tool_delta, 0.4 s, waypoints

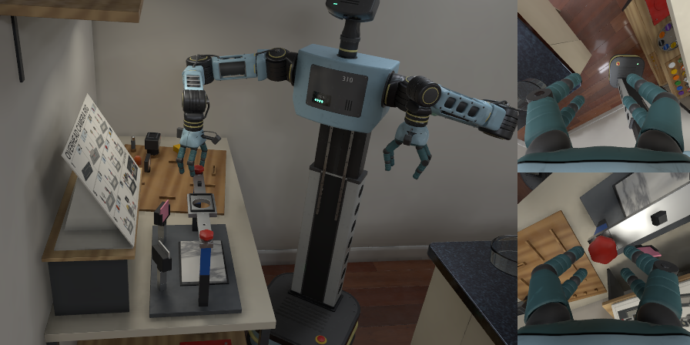R -148 726 1402, 0 100 0, -32 0 -95, 52, tips 19 -34 131, 19 35 131, -19 34 131, -19 -34 131. L 455 579 1212, 0 100 0, -89 0 46, 60, tips 19 38 131, 19 -38 131, -19 -37 131, -19 38 131. Base. Camera 978, 4 46 89, 100 -9 0

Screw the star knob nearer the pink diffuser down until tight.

R502499500500500500486t500507500i500492500m500492500r500508500 L500500500500500500501t500500500i500501500m500500500r500500500 B500500500
